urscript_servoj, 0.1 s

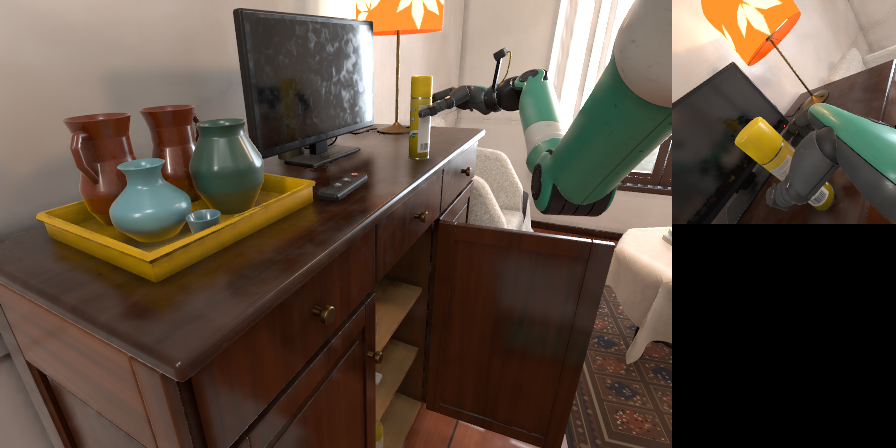R joints 73 40 74 64 -70 21, 535 -629 1179, 85 42 -31, 44 -90 0, 86, tips 22 5 153, 30 111 155, 6 111 154. Camera 179 407 1312, 49 -78 -39, -86 -51 -4
servoj([1.2662, 0.6919, 1.2934, 1.1099, -1.2269, 0.3689])
rq_move(72)
set_thumb([0.022, 0.005, 0.153])
set_index([0.030, 0.111, 0.155])
set_middle([0.006, 0.111, 0.154])

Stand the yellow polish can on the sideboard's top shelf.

servoj([1.2661, 0.6917, 1.2942, 1.1095, -1.2270, 0.3690])
rq_move(88)
set_thumb([0.022, 0.009, 0.153])
set_index([0.030, 0.106, 0.155])
set_middle([0.006, 0.106, 0.154])
